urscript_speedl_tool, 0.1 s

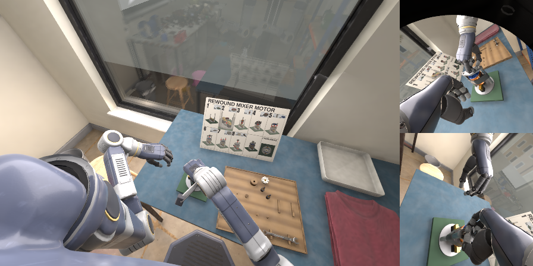R -25 631 265, 11 99 9, -60 -1 80, 0, tips 16 41 105, 19 55 107, 7 45 63, -10 43 56, -21 42 51. L -159 610 318, 20 98 3, -97 21 -13, 19, tips 15 -30 125, 21 -64 125, 4 -65 126, -12 -65 122, -28 -67 109. Base. Camera 764, 0 77 63, 100 0 0

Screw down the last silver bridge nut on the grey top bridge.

speedl(in_tool([0.000, 0.000, 0.000, 0.00, 0.00, 0.00]), a=5) # right
rq_move(255) # right
set_thumb([0.000, 0.000, 0.000]) # right
set_index([0.000, 0.000, 0.000]) # right
set_middle([0.000, 0.000, 0.000]) # right
set_ring([0.000, 0.000, 0.000]) # right
set_little([0.000, 0.000, 0.000]) # right
speedl(in_tool([0.000, 0.000, 0.000, 0.00, 0.00, 0.00]), a=5) # left
rq_move(204) # left
set_thumb([0.000, 0.000, 0.000]) # left
set_index([0.000, 0.000, 0.000]) # left
set_middle([0.000, 0.000, 0.000]) # left
set_ring([0.000, 0.000, 0.000]) # left
set_little([0.000, 0.000, 0.000]) # left
set_base([0.000, 0.000, 0.00])
